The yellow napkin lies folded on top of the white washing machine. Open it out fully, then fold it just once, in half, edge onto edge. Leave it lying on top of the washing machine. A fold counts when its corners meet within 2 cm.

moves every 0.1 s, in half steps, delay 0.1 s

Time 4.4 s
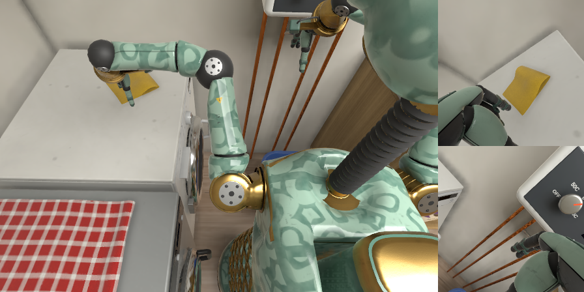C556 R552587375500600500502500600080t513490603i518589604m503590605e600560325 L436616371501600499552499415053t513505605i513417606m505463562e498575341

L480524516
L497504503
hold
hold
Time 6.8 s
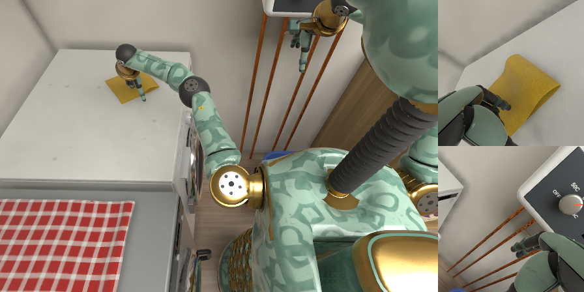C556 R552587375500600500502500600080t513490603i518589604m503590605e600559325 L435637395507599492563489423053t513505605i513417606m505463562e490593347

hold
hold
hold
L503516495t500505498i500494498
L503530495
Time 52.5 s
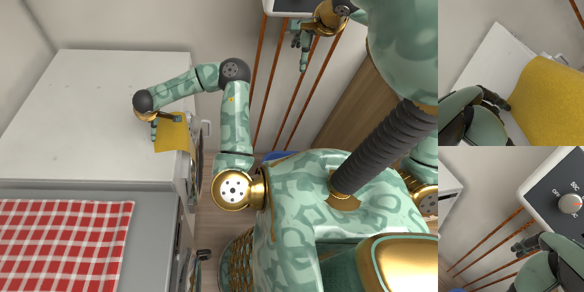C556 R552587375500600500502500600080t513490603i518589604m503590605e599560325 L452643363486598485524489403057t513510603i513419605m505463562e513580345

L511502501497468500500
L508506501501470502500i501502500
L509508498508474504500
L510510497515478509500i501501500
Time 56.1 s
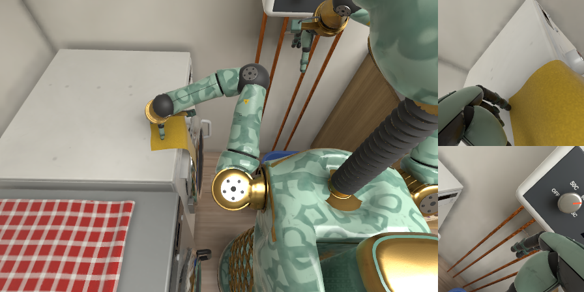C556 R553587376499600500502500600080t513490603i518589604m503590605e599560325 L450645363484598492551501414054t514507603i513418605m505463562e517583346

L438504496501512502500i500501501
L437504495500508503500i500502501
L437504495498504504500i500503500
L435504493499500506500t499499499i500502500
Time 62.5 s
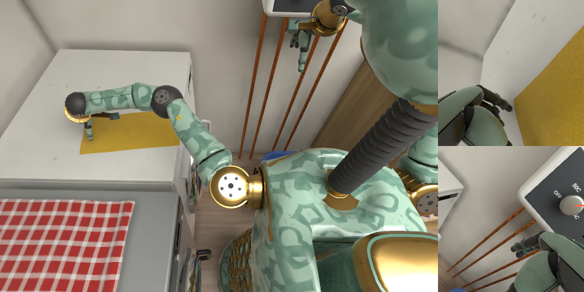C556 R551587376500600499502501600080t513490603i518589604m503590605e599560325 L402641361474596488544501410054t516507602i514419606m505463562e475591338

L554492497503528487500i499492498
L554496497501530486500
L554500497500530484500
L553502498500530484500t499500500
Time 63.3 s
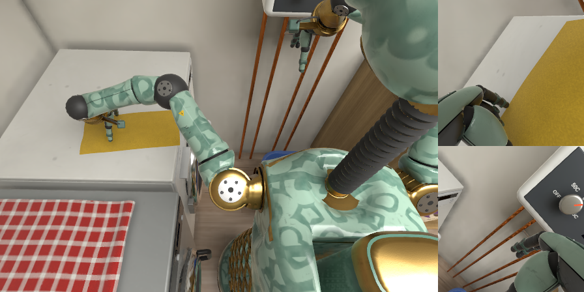C556 R552587375500600500502500600080t513490603i518589604m503590605e600560325 L425640361491600499501499400061t513511603i513411604m505463562e479583337

L553500498500530484500
L549500497499528486500
L532500498501518492500
hold
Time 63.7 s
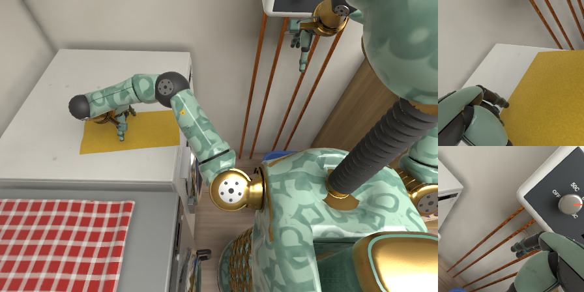C556 R552587375500600500502500600080t513490603i518589604m503590605e600560325 L434640361499600500481500402061t512511603i513411604m505463562e479582337

hold
hold
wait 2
L503512497
L503522497498500501500
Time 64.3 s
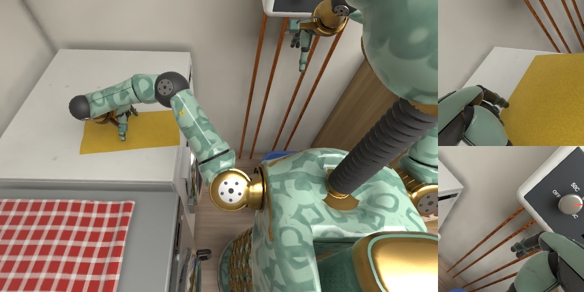C556 R552587375500600500502500600080t513490603i518589604m503590605e600560325 L435641361500600500481500402061t512511603i513411604m505463562e479582337

L502522499
L502516499
L503508497
hold
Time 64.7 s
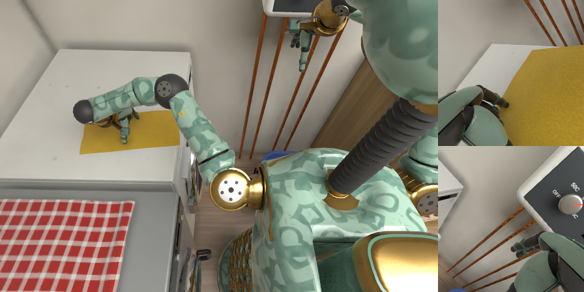C556 R552587375500600500502500600080t513490603i518589604m503590605e600560325 L435645361499600499481499402061t512511603i513411604m505463562e478584338

L502504499
hold
hold
L500502500499492498500i501501500
L497502500499478498500
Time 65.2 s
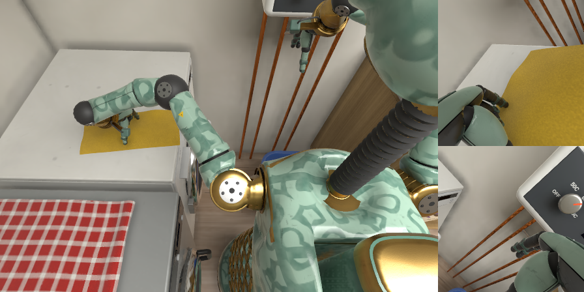C556 R552587375500600500502500600080t513490603i518589604m503590605e599560325 L435645361500600500482500402062t513511603i512410604m505463562e478584338

L496504501498468501500
L497502503498464501500i500502501
L500502503500464500500
L501502502500464500500
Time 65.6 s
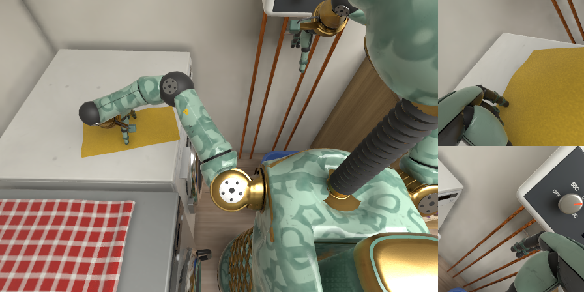C556 R552587375500600500502500600080t513490603i518589604m503590605e599560325 L434645362500600500505500400062t512511603i514410603m505463562e483583340

L503502503498464501500
L504504505497464500500i499502500
L507504502499464498500t501499500
L508502504500464500500i499502500
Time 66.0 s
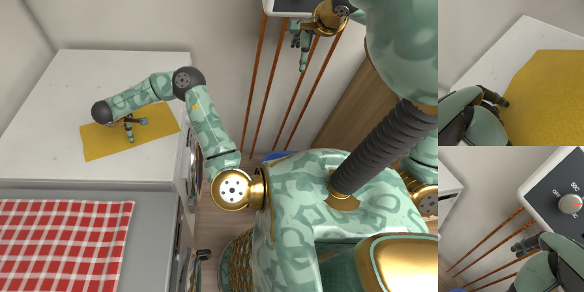C556 R552587375500600500502500600080t513490603i518589604m503590605e599560325 L434645363500600500531500405062t512511603i514411603m505463562e489582342

L508502504498464501500i499504501e539510520
L511502504497464500500i499505501
L513502503499464498500i499506502
L514504504500464500500i499507502
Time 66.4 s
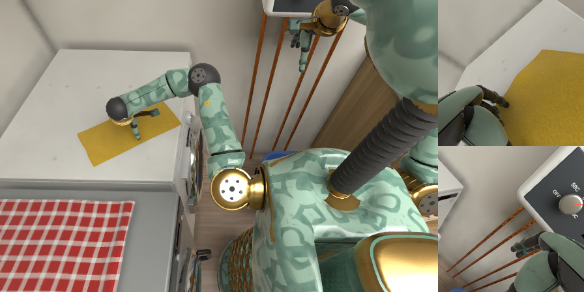C556 R552587376500600500502500600080t513490603i518589604m503590605e599559325 L436645365500600500554500416060t513510603i513413604m505463562e498583346

L515504503500464500500i500508502
L515504503499464498500i500509502
L517504502499464498500t500501500i500509502
L518504503499464498500i501509502
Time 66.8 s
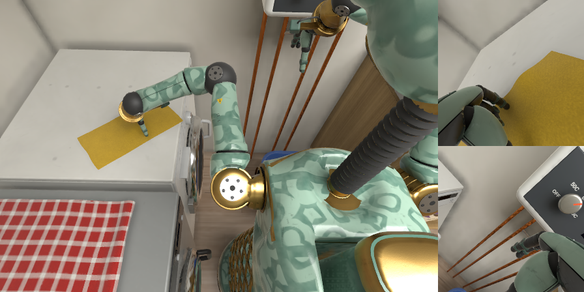C556 R552587375500600500502500600080t513490603i518589604m503590605e599559325 L438645366500600500575500433058t513510603i512415605m505463562e506584347

L521504504497464497500i501509502
L521504504499466498500i501509502
L521506504499466498500
L521506504497464497500i501507501
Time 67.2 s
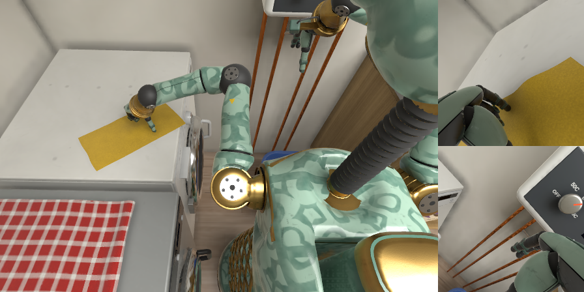C556 R552587375500600500502500600080t513490603i518589604m503590605e599559325 L442645367500600501589501455057t513511603i512419606m505463562e514586348

L517506502499474498500
L509506498499488498500
Li501506501
L503506497
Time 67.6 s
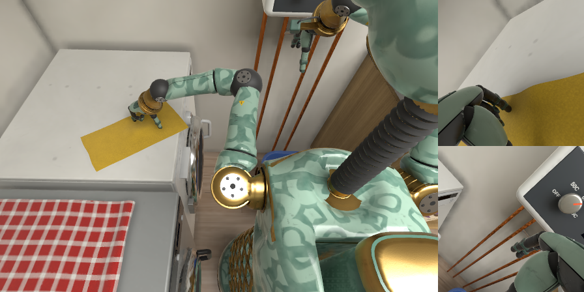C556 R552587375500600500502500600080t513490603i518589604m503590605e599559325 L444644368499600500595501470057t513511603i513421606m505463562e518588348

hold
Li501505501
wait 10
Li501505501
hold
Li501504501
hold
hold
hold
Li501504501
Li501503500
hold
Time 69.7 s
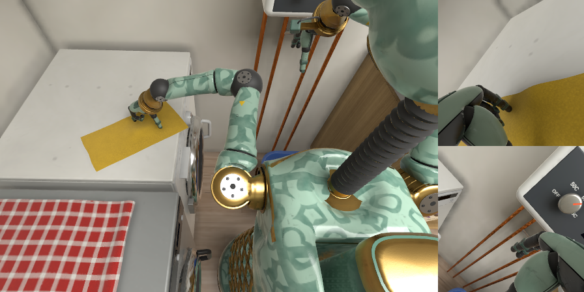C556 R552587375500600500502500600080t513490603i518589604m503590605e599559325 L444644368499600500595501470057t513511603i513420606m505463562e518589348

Li501502500
hold
L502504496499506493500
L498500494495518484500i500503501
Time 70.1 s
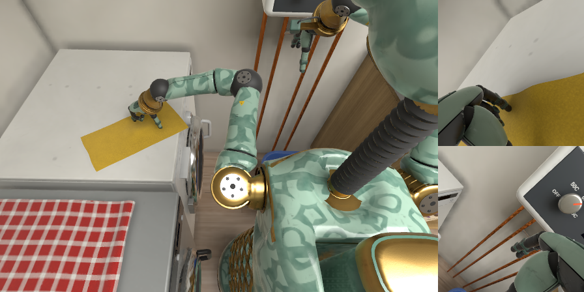C556 R552587375500600500502500600080t513490603i518589604m503590605e599559325 L444644368501600500595499468057t513511603i513420605m505463562e517588348

L495496491492528481500
L492498491494532487500i501505501
L494502489497536493500
L496504488497538497500
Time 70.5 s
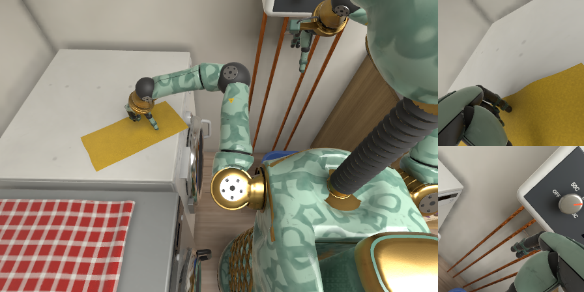C556 R552587375500600500502500600080t513490603i518589604m503590605e599559325 L443643366509599495585490448056t513511603i513421606m505463562e509582347

L494504489499538498500i501502501
L495504491499538498500
L495504491499538498500i501501500
L494504489499538498500i501500500
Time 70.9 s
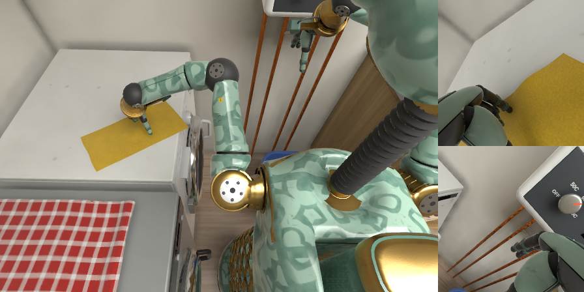C556 R552587375500600500501500600080t513490603i518589604m503590605e599559325 L441643364507599492567490427056t513511603i513422607m505463562e502579344

L494504489499538498500i501499500
L494504489499538498500i501499500
L494504489500538500500
L495506491502538499500i500499500
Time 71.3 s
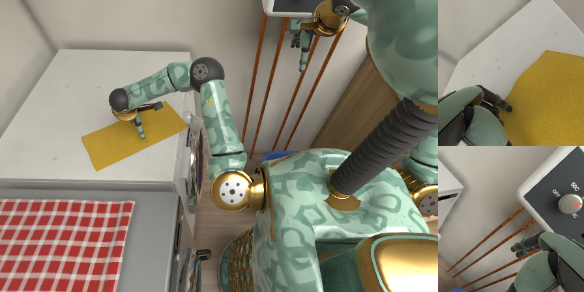C556 R552587375500600500502500600080t513490603i518589604m503590605e599559325 L439643363504600491544490411057t513511603i513421606m505463562e494577341

L495508491506534501500
L495510491515530506500i501499500
L498510491518522506500i501499499
L501508494i501498499
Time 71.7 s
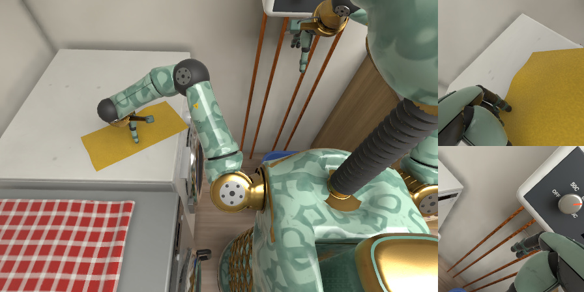C556 R552587375500600500502500600080t513490603i518589604m503590605e599560325 L437644361500600500524500403058t513511603i513419606m505463562e487575337

hold
L503502497500502500500
Li501500500
Li501501501
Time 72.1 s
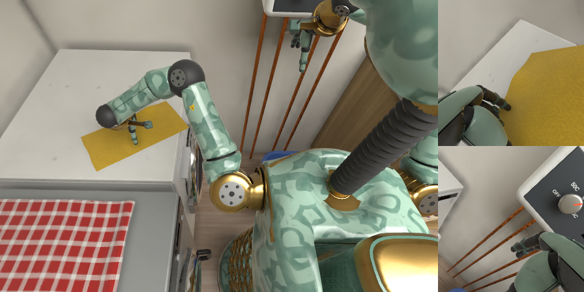C556 R552587376500600500502500600080t513490603i518589604m503590605e599560325 L437645361499600502523502403058t513511603i513418605m505463562e487575337

L502502499t500499501i501502501
hold
Li500502500
hold
hold
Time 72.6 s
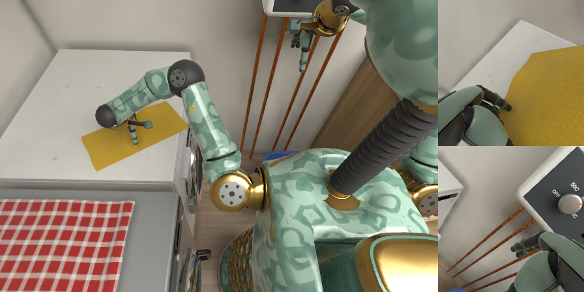C556 R552587375500600500502500600080t513490603i518589604m503590605e599559325 L437645361499600502523502403058t513511603i513419605m505463562e487575337

Li500502501
Li501503501
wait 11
Lt501499500
Li500503500
hold
L503504497499498498500t500499500
L506504498500492500500i500504501
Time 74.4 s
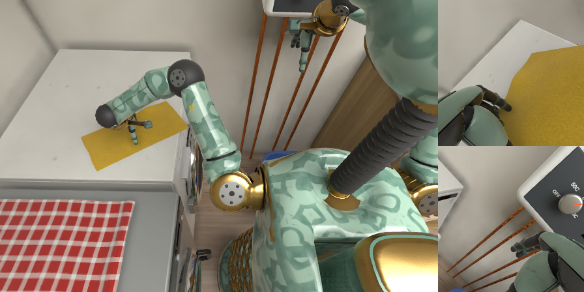C556 R552587375500600500502500600080t513490603i518589604m503590605e599559325 L437645361500600502523502403057t513511603i513419605m505463562e487575337

L506504498503484500500
L508506501503476500500t501498500i500505501
L509506505500468500500
L509506505500464500500t503497501e539508520
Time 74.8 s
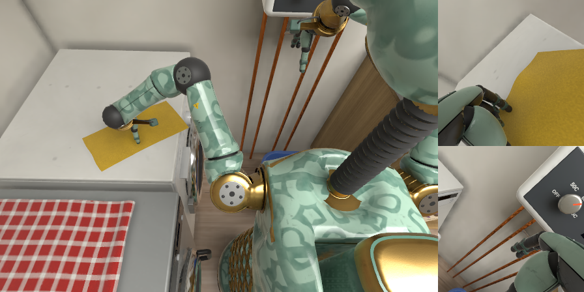C556 R552587375500600500502500600080t513490603i518589604m503590605e599559325 L438645362499600503539503408055t511509603i513422606m505463562e491574338

L509506505500464500500
L508506507499464498500t504497501
L509506508500464500500
L511506507500464500500t504498500
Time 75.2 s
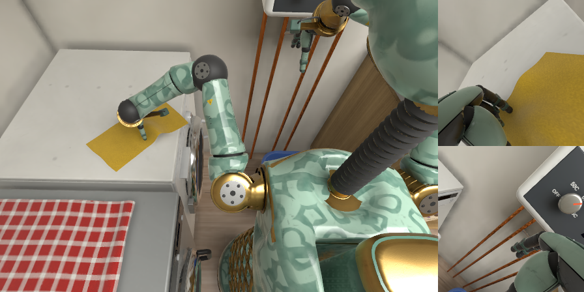C556 R552587375500600500502500600080t513490603i518589604m503590605e599560325 L440645364498600502562503422052t512508603i513424606m505463562e500575341

L509506508500464500500
L510506510500464500500t504499500i500499500
L510506510500464500500i500499500
L510506510499464498500
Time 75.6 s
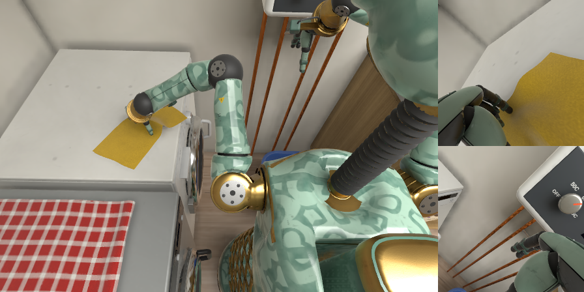C556 R552587375500600500502500600080t513490603i518589604m503590605e599560325 L442645366497600502580503441051t513506603i513423606m505463562e507576343

L510506512500464497500
L510506512502464499500
L508506509500470500500i501499500
L505506503500484500500t502501499
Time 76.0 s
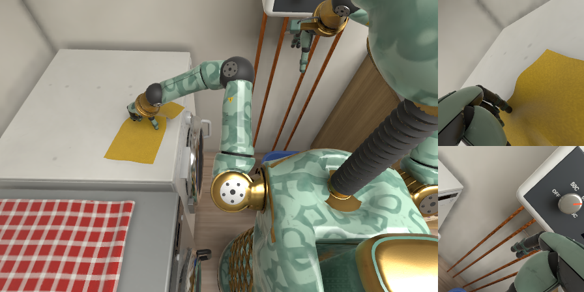C556 R552587375500600500502500600080t513490603i518589604m503590605e599560325 L443645368497600501593503462051t514506603i513422606m505463562e513579345

hold
Lt501500500
Lt503500500
hold
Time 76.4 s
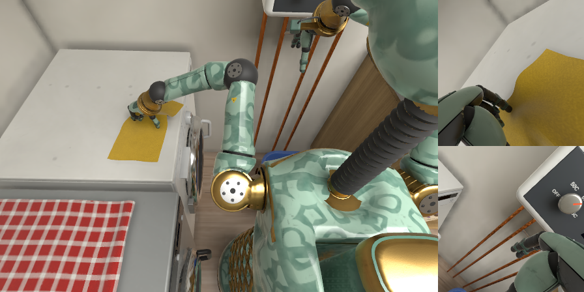C556 R552587375500600500502500600080t513490603i518589604m503590605e599560325 L443645368497600501593503464051t515506603i513421606m505463562e514580345

Lt502500500
hold
hold
hold
hold
hold
hold
hold
Li500499500
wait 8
Li499500500
hold
hold
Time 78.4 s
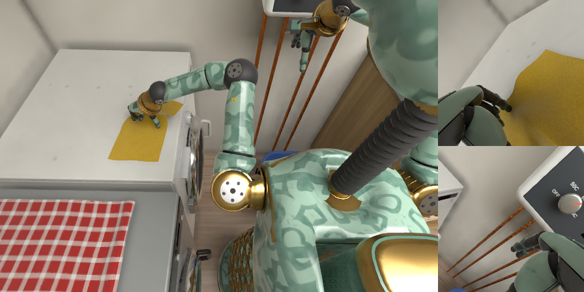C556 R552587375500600500502500600080t513490603i518589604m503590605e599560325 L444645368497600501593503464052t515506603i513420606m505463562e514580345

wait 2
Li501500500
hold
L508506488500498500500
L514506476500496500500
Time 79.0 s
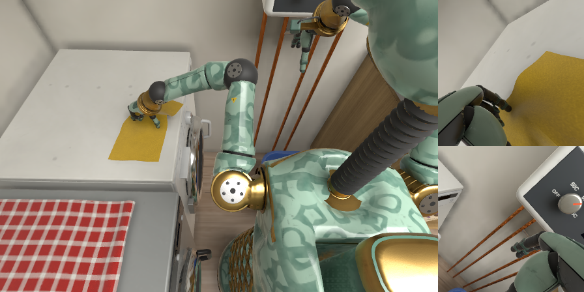C556 R552587375500600500502500600080t513490603i518589604m503590605e599560325 L444645368497600501593503465052t516506603i513419606m505463562e514579345

L519506469
L520506468500498500500
L520506468500496500500
L516506469i499502500
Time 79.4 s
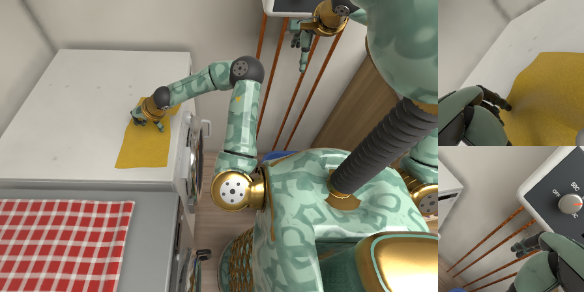C556 R552587375500600500502500600080t513490603i518589604m503590605e599560325 L448645362498600502594503467053t518506603i514419605m505463562e517576342

L512506480i500503500
L505506491i500503501
Li500503501
hold
hold
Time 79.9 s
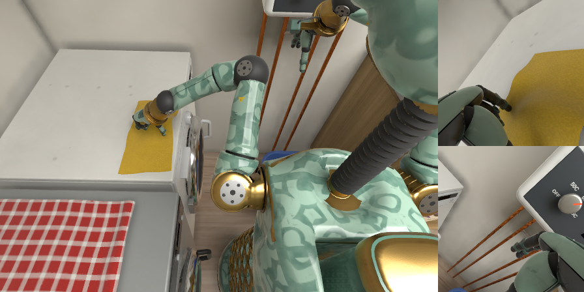C556 R552587375500600500502500600080t513490603i518589604m503590605e599560325 L449645360497600502595503467052t518506603i513420606m505463562e518576342

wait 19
Li499502500
L500504497t497496502i499503501
L500490497t495491502i499505500
L497472497498502501500t496482502i500511501m500500499
L495470497498514501500t499469499i502525499m500500497
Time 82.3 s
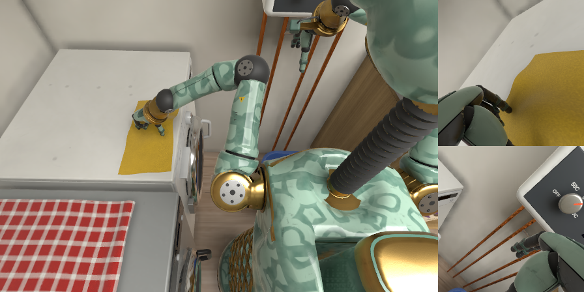C556 R552587376500600499502501600080t513490603i518589604m503590605e599560325 L448642360497600501594503467040t514497605i512426606m505463562e519574341

L493484495498528501500t502460492i504536493
L493494495500536500500t499510499i500490498m500500501
L492498496498536501500
L489500496500536503500t498526502
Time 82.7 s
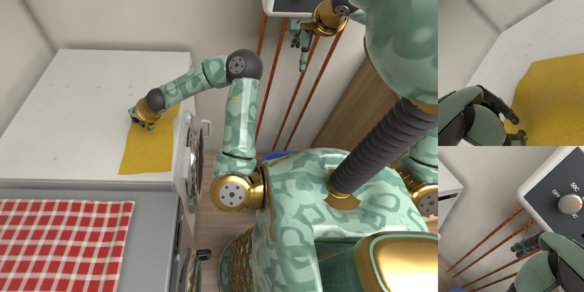C556 R552587375500600500502500600080t513490603i518589604m503590605e599560325 L446640359497600500584502446027t513487605i514432606m505463561e512569338

L489500496500538503500m500500501
L489500496498536501500
L489500496498536501500
L489500496498536501500
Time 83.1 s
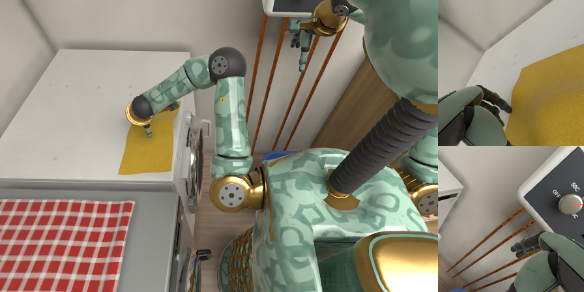C556 R552587376500600500502500600080t513490603i518589604m503590605e599560325 L443640359496600500566503425042t512498604i513424605m505463562e504568336

L490498498498536501500
L490498498498536501500
L491500495498536501500
L491500495498536501500
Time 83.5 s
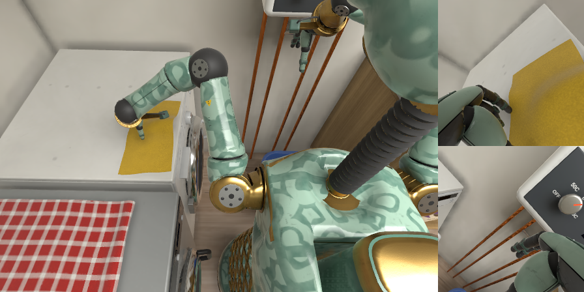C556 R552587375500600500502500600080t513490603i518589604m503590605e599560325 L441640359496600500542502409042t512498604i513424605m505463562e496568334

L489500496498536501500
L490500498498536501500
L490500498498536501500
L490498498498536501500
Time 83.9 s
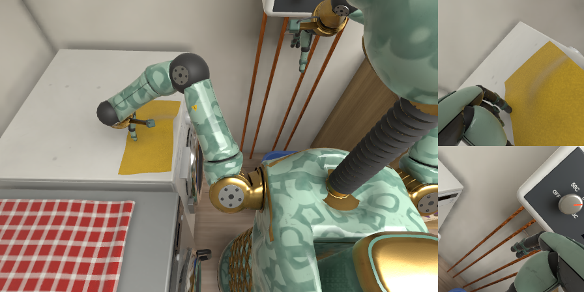C556 R552587375500600500502500600080t513490603i518589604m503590605e600560325 L438640359495600500516501401042t512498604i513424605m505463562e488569332

L490498498498536501500
L495500497500524500500
hold
hold
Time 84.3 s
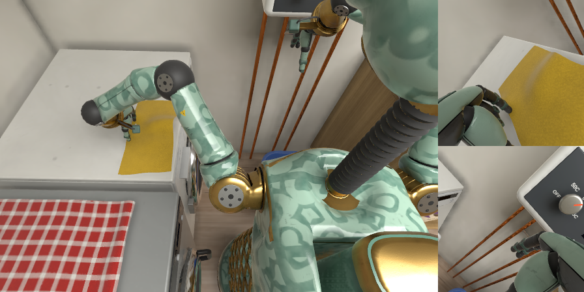C556 R552587375500600500502500600080t513490603i518589604m503590605e600560325 L436640358495600500498500400042t512498604i513424605m505463562e483571330

L503498497
hold
hold
L499498498
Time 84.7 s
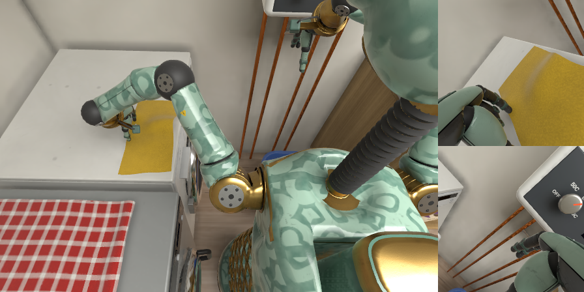C556 R552587375500600500502500600080t513490603i518589604m503590605e600560325 L436640358495600500499500400042t512498604i513424605m505463562e483571330

hold
hold
hold
L502512499
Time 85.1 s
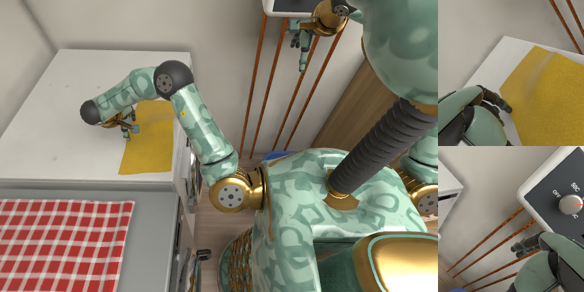C556 R552587375500600500502500600080t513490603i518589604m503590605e600560325 L436640358495600500499500400042t512498604i513424605m505463562e482571330

L500524497501500502500
L500522497
L502512499
hold
